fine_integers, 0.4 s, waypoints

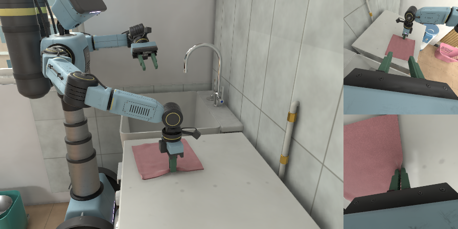R 453 -560 869, 1 1 -100, 15 -99 -1, 4. L 403 -215 1161, 20 -77 -60, -97 -23 -3, 44. Camera 351 -1358 1427, 12 91 -40, 99 -13 -1
45326,-56041,86937,-31262,-2288,-115,418,40283,-21458,116075,18779,-15176,9708,4371

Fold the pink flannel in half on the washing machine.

45247,-55605,87314,-32095,-2354,-65,3,40277,-21436,116072,18776,-15174,9708,4371
